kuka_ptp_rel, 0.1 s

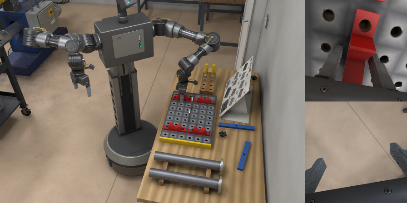R joints 147 56 -131 133 -77 27 -138, 376 -383 1172, 0 0 -100, 90 45 0, 110. L joints 87 41 -115 123 -68 -16 43, 396 273 900, 0 -1 -100, 80 -60 0, 45. Torso joints 816. Base. Camera 1838 -527 2238, -72 28 -64, 39 92 -3

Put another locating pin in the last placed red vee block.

L: PTP_REL {A1 1.78, A2 0.88, A3 0.52, A4 2.10, A5 -1.26, A6 1.15, A7 0.34}
